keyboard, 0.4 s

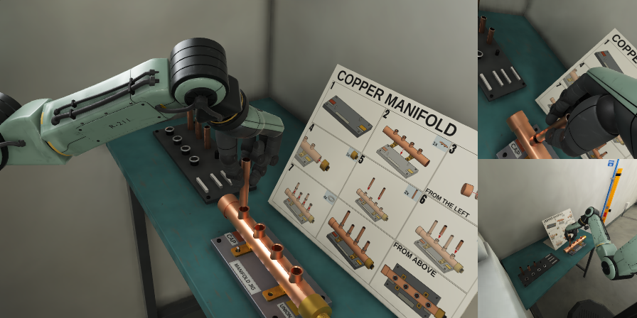R 7 491 712, -1 100 0, 61 1 79, 5, tips 20 44 148, 30 67 150, 8 68 150, -14 51 68. Base. Camera 641, 0 54 84, 100 0 0

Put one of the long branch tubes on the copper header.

> a1 f1 s1 i1 l1 x5
